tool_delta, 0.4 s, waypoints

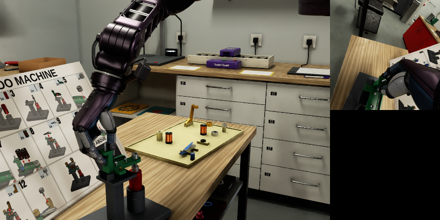R -109 254 610, 26 96 3, -84 24 -49, 1, tips 14 31 105, 21 48 106, 4 41 103, -9 36 47, -18 35 43. Base. Camera 402, 0 27 96, 100 0 0

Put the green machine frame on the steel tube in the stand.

R499502509500500500499t504511496i497489496m500500500r501499501l500500500 B500500500
